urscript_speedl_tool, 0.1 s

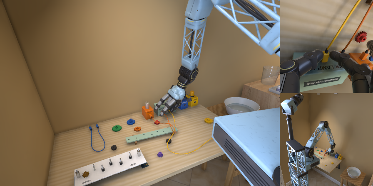R 155 563 893, -38 93 3, -79 -31 -53, 12, tips 0 -19 175, 30 94 176, 0 17 179, -30 94 176. Camera 610, -3 43 90, 100 7 0

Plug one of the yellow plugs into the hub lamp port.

speedl(in_tool([-0.001, 0.000, 0.000, 0.00, 0.00, 0.00]), a=5)
rq_move(234)
set_thumb([0.000, -0.011, -0.004])
set_index([0.000, 0.000, 0.000])
set_middle([0.000, 0.010, -0.005])
set_ring([0.000, 0.000, 0.000])
